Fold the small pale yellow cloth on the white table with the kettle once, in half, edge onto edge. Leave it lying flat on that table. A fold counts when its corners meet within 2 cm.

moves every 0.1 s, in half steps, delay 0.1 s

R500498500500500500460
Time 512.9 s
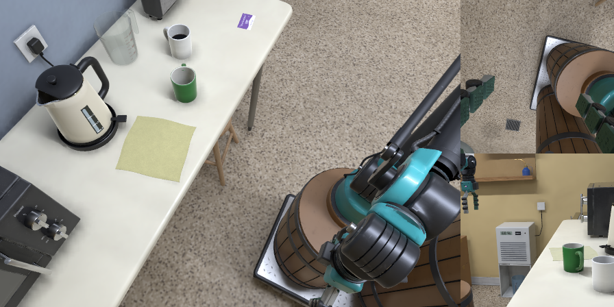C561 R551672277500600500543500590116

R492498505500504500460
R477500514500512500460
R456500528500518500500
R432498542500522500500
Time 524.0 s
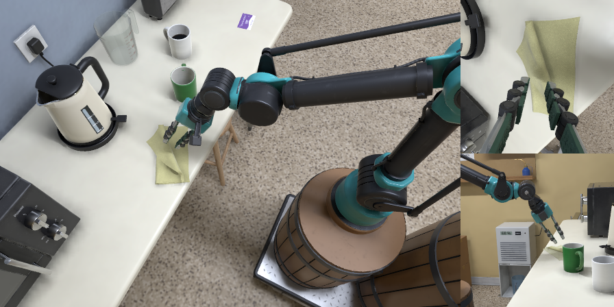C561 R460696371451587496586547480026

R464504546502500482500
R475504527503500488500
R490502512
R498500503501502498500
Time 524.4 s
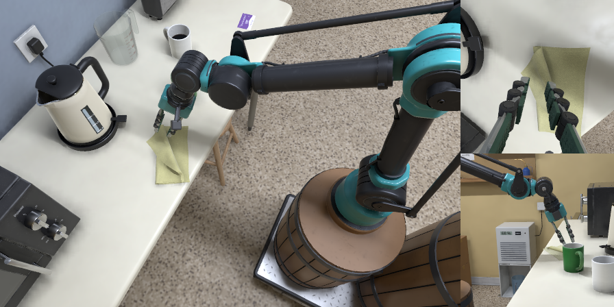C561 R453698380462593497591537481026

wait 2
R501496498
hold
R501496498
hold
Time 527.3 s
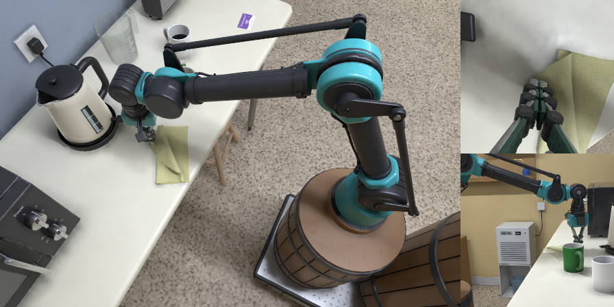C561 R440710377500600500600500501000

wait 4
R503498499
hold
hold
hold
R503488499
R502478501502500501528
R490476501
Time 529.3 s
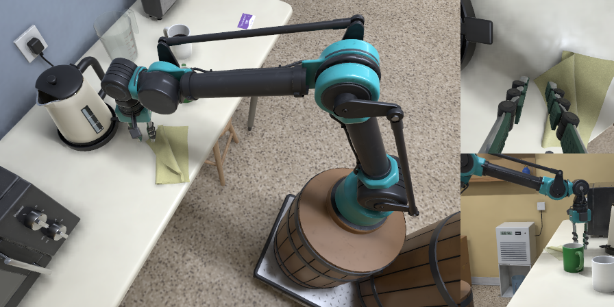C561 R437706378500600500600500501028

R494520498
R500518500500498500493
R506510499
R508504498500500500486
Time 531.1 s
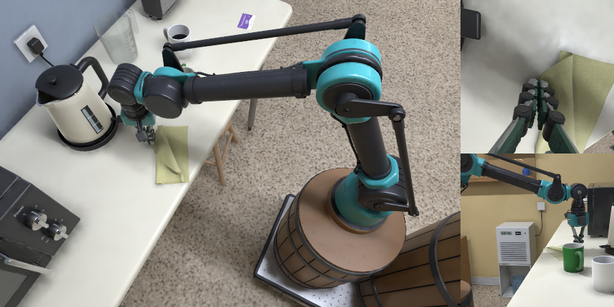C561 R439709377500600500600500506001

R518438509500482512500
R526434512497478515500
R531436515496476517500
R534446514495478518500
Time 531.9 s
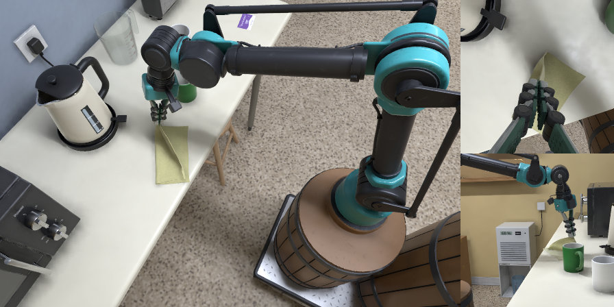C561 R450689383478597492591523535001

R508496503498496503500
hold
hold
hold
hold
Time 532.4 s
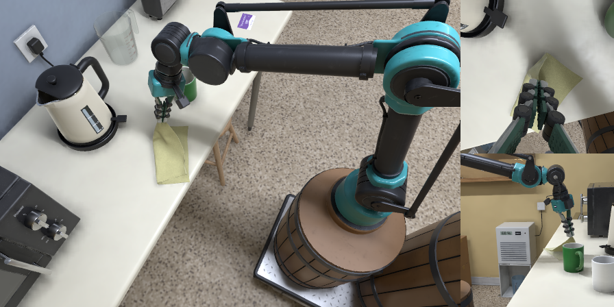C561 R452689384476596490589526537001

R521504509497494508500
R540514516494486517500
R548528521489484524500
R547542523488484523500
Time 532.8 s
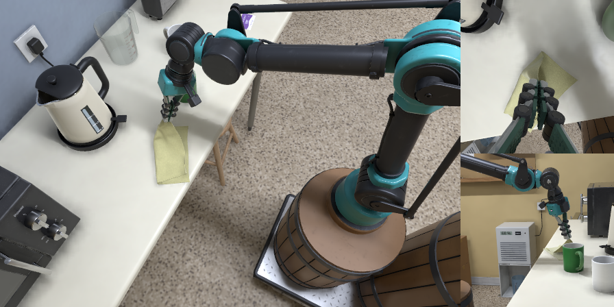C561 R457691386468594485584535542001

R543550523486482522500
R539552518486482522500
R528548516487482520500
R519540512486484517500
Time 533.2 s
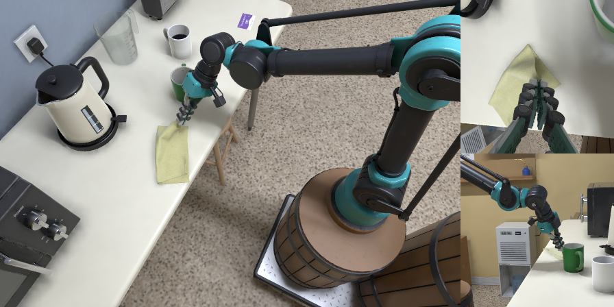C561 R466703391455585471570553547001

R511528509488486516500
R507516504491490511510
R503504499494494506500
R501496498499498502521
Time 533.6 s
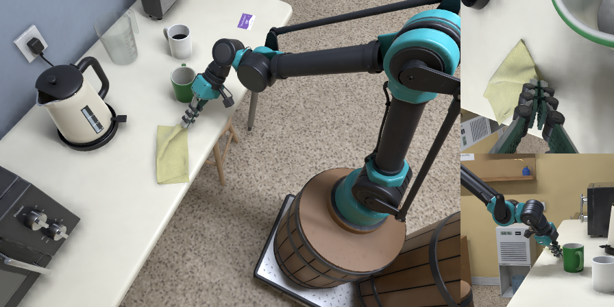C561 R468708393450577460560564548001

R499492497
R499492497
R499494497
hold
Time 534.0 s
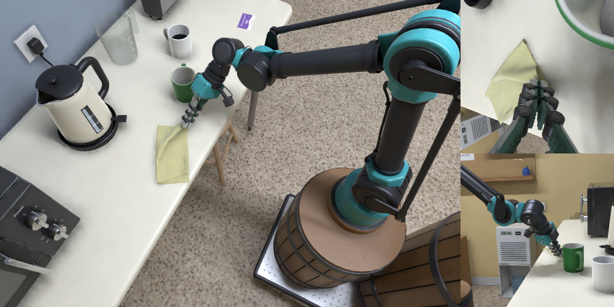C561 R468708393450577460559564549001

R500496500
hold
hold
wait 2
R508484503
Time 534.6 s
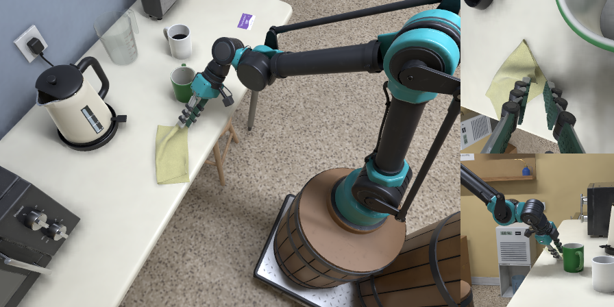C561 R467707393450577460559564549022

R515470510
R525460513
R531456515
R546448518
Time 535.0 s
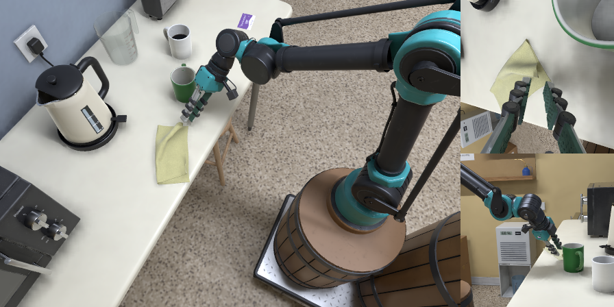C561 R471701395450577460559564549022

R555440521
R556442520
R551448516
R538462510
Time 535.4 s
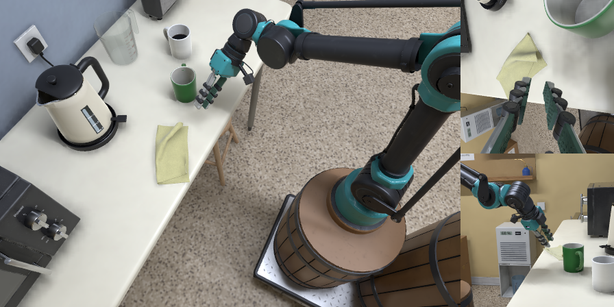C561 R482689400450577460559564549022

R525476506
R512488500
hold
hold
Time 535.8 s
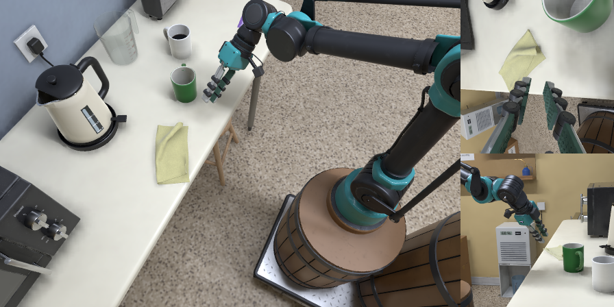C561 R487685401450577460559564549022

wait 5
R497498486500508496503
R491500473500516488500
R485500460503524485500
R484502451502528482500
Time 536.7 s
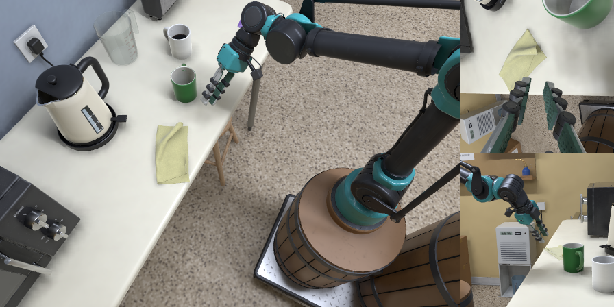C561 R486685398451579462565562545022

R485504445502530482500
R484504447502530482500
R484502447502530482500
R481504448502530482500
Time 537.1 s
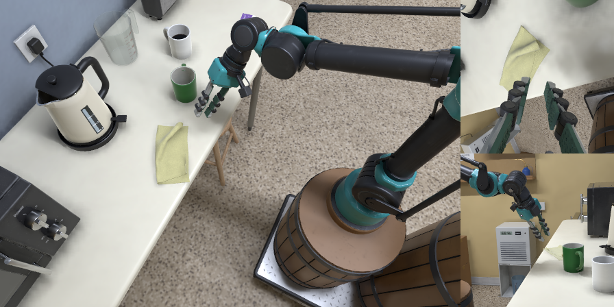C561 R482687387455586474581551530025

R483506449502530482500
R482508450500530481500
R482510450500530481500
R483512449500528481500
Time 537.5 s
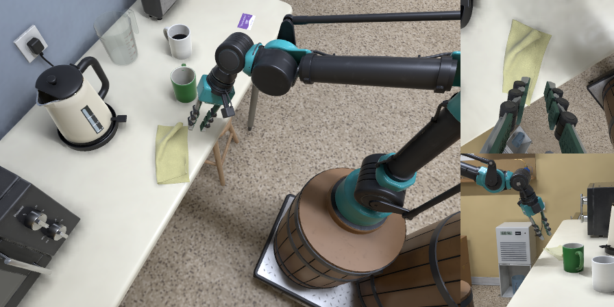C561 R478688377463592485592538511025

R484514447500528481500
R483516449503530481500
R484520451503530481500
R483524453500530481500
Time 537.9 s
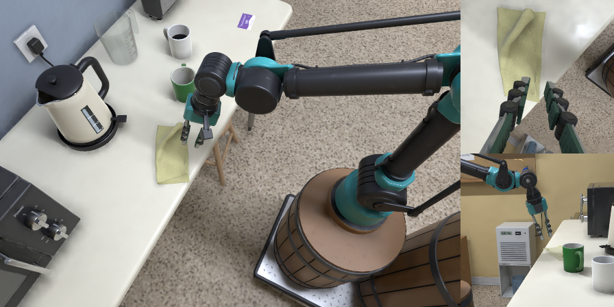C561 R474692365475597494596524490025

R484528454500530481500
R485530457500528481500
R488530464500528481500
R490528472500528481500
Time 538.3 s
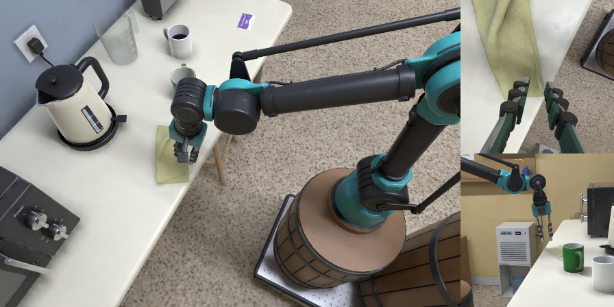C561 R470699356488599499594511468025

R493522481500522486500
R496514488501516491500
R500506496500508496500
hold
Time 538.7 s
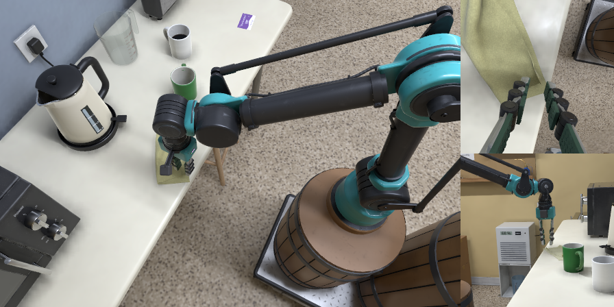C561 R468704351499600501588501453025

hold
hold
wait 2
R503496502
hold
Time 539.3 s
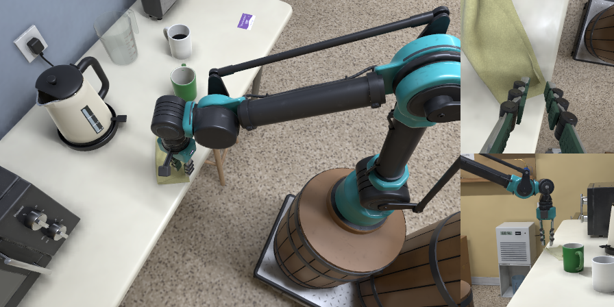C561 R468704351500600501588500452025

hold
hold
R504512500
R507524500
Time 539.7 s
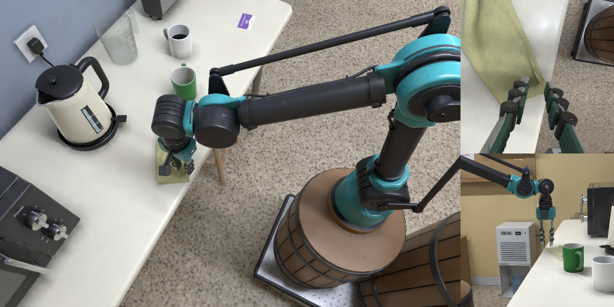C561 R468704351500600501588501452025

R504522500
R503516499500500500494
R500508500
R496500502500500500488
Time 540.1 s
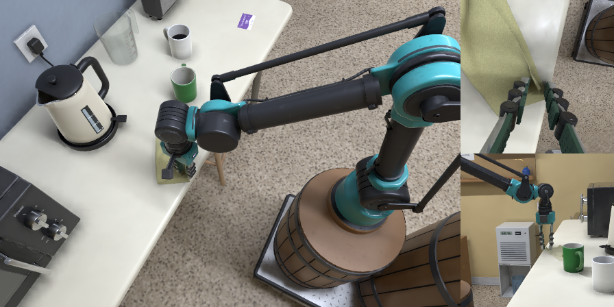C561 R469710351500600501588501452025

R495498504
R496500502500500500491
R496500502
R495498504
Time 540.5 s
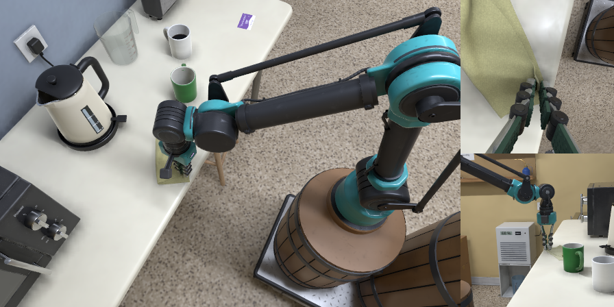C561 R468710352500600501588500452007

R495498504500500500495
R496500502
hold
hold
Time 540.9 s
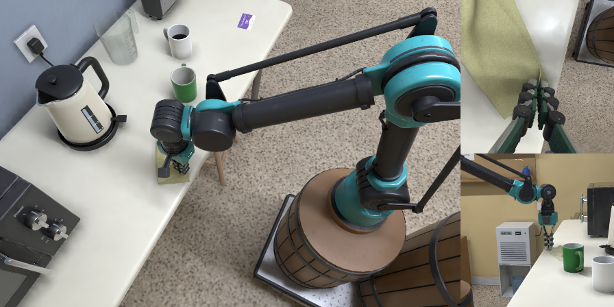C561 R466710353500600501588500452002

hold
R502486497503502507500
R502474497507504512500
R503466495510506518500
R500462493512508522500
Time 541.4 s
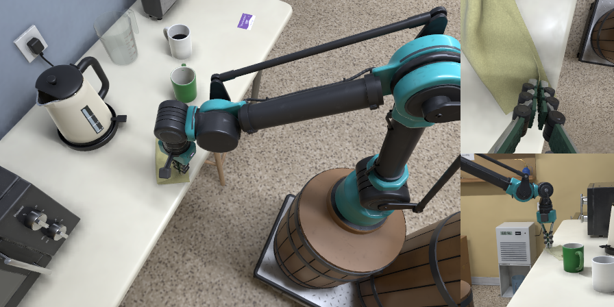C561 R466707352495600504587507450002

R499460487514510526500
R497464486516508527500
R499478490511504516500
R502492497503502507500
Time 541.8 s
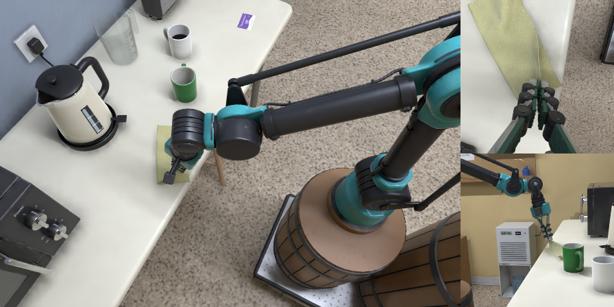C561 R466700350478596515581527447002

hold
R502498501
hold
hold
hold
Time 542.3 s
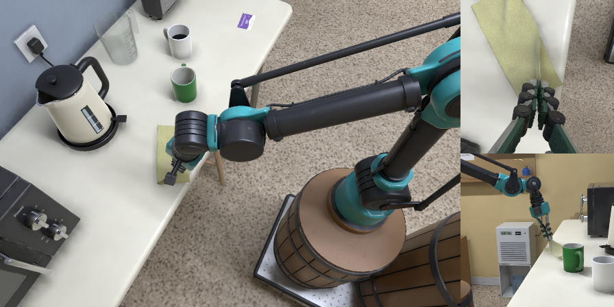C561 R466700350477596515580528447002

hold
R506502494508504510500
R512510489514506519500
R519518486519508526500
R520524487519508529500
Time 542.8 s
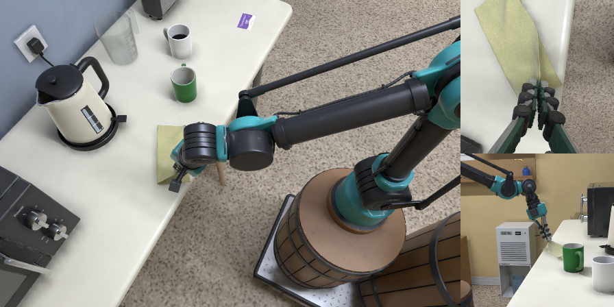C561 R467701348469592523575539447002

R520528487520508527500
R519526489520506525500
R514518493516504520500
R510510495510502514514
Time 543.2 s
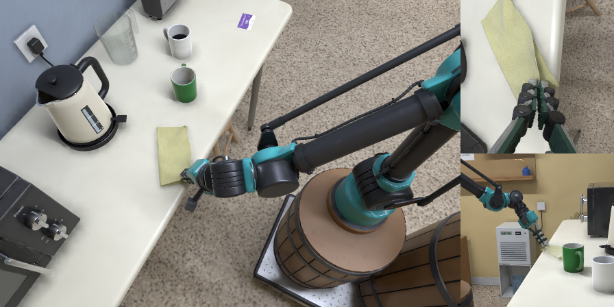C561 R471708346453580538563560451002

R506504499504500505509
R502496501502500501520
R499492502
R500490500
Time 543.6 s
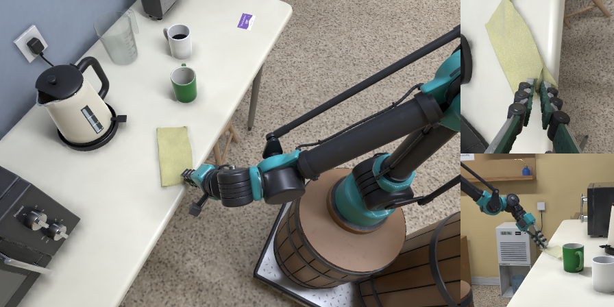C561 R472708345450576541559565453015

hold
hold
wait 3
R508484495
R514470490
